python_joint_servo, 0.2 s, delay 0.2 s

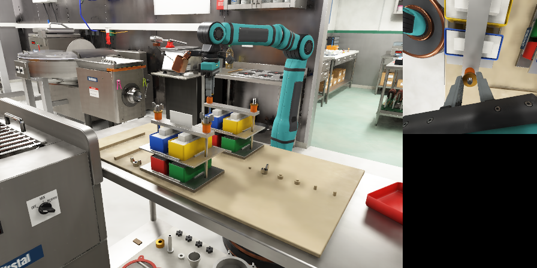R joints 33 -11 99 0 92 54, 464 -261 221, 0 0 -100, 100 5 0, 27. Base. Camera 1561 106 465, -88 -32 -34, -35 94 1
arm.servo_j([0.574, -0.191, 1.728, -0.001, 1.603, 0.947])
arm.gripper.move(0.027)
base.move(0.000, 0.000, 0.000)

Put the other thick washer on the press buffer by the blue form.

arm.servo_j([0.575, -0.194, 1.753, -0.001, 1.580, 0.946])
arm.gripper.move(0.017)
